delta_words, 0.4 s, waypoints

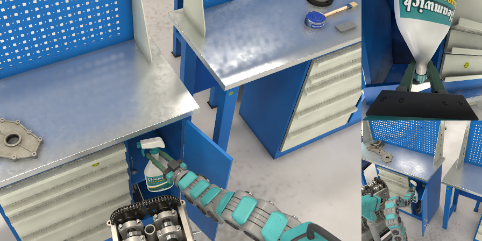R -53 1350 928, -66 14 74, -74 1 -67, 30. Camera 2029, 3 78 63, 100 -3 0

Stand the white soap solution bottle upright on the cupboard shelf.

R down 35 away 80 tipaway 4 cw 5 tipleft 4 close 30
